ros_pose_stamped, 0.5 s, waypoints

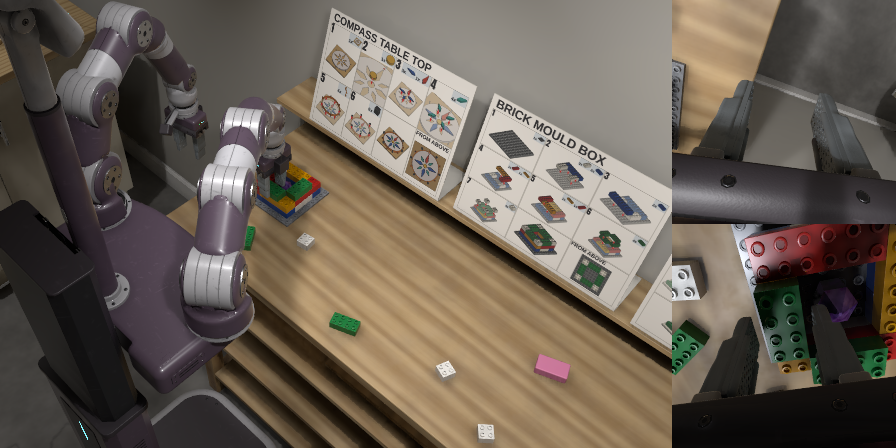R 485 125 71, -1 0 -100, 100 3 -1, 44. L 394 322 131, 0 0 -100, -19 98 0, 48. Base. Camera -408 -893 1448, 49 44 -75, 68 -73 2
right_pose: {position: {x: 0.4851, y: 0.1251, z: 0.0710}, orientation: {x: -0.696, y: -0.718, z: 0.001, w: 0.005}}
right_gripper: {position: 0.0445}
left_pose: {position: {x: 0.3941, y: 0.3220, z: 0.1312}, orientation: {x: 0.097, y: -0.995, z: 0.002, w: 0.002}}
left_gripper: {position: 0.0485}
base: {forward: 0.0000, left: 0.0000, turn_left: 0.000}

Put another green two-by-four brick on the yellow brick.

right_pose: {position: {x: 0.4763, y: 0.0681, z: 0.1048}, orientation: {x: -0.677, y: -0.736, z: 0.000, w: 0.004}}
left_pose: {position: {x: 0.3940, y: 0.3219, z: 0.1312}, orientation: {x: 0.097, y: -0.995, z: 0.001, w: 0.002}}
base: {forward: 0.0000, left: -0.0001, turn_left: 0.000}
